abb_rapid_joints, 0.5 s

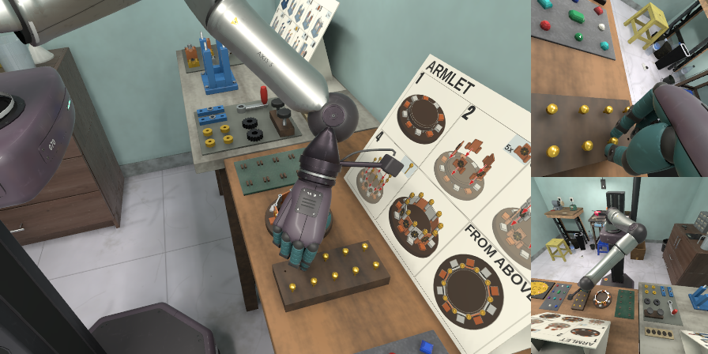R joints -30 87 -56 83 39 60 97, 480 -142 35, -9 6 -99, -58 -81 0, 0, tips 15 35 125, 16 57 127, 7 44 74, -10 40 66, -21 40 59. Torso joints 808. Base. Camera 357 -486 525, 15 75 -64, 97 -24 -7
MoveAbsJ [-29.6,87.3,-56.4,83.3,38.5,60.4,96.5], vmax, fine, tool0;
g_MoveTo 0.2;
Set_thumb [15.0,35.2,125.0];
Set_index [16.1,57.2,126.7];
Set_middle [6.5,43.6,74.1];
Set_ring [-9.7,40.3,66.3];
Set_little [-21.1,39.6,59.1];
Set_torso [807.7];
Set_base [0.0,0.0,0.0];

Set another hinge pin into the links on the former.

MoveAbsJ [-30.2,86.2,-57.2,84.3,38.3,61.0,95.9], vmax, fine, tool0;
g_MoveTo 0.0;
Set_thumb [16.9,49.4,119.0];
Set_index [18.9,41.7,119.7];
Set_middle [6.6,43.7,68.8];
Set_ring [-9.6,40.3,60.9];
Set_little [-20.1,39.6,55.6];
